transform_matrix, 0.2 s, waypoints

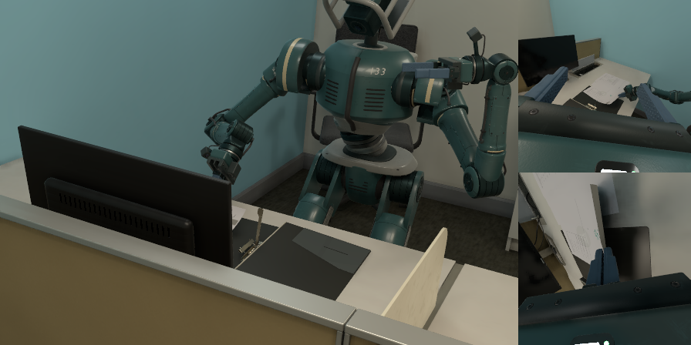R 495 -247 796, 72 -2 -69, -69 0 -72, 1. L 400 234 1208, 51 -86 -7, -86 -50 -11, 110. Camera 2039 659 1566, -84 -41 -36, -46 88 7
right matrix: -0.015 -0.694 0.719 0.495 -1.000 0.003 -0.018 -0.247 0.010 -0.720 -0.694 0.796; gripper: 0.001
left matrix: -0.058 -0.856 0.513 0.400 -0.116 -0.505 -0.856 0.234 0.992 -0.109 -0.070 1.208; gripper: 0.110

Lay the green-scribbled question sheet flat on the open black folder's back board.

right matrix: 0.029 -0.715 0.699 0.488 -1.000 -0.028 0.013 -0.210 0.011 -0.699 -0.715 0.783; gripper: 0.000
left matrix: -0.058 -0.857 0.513 0.400 -0.116 -0.504 -0.856 0.234 0.992 -0.109 -0.070 1.209
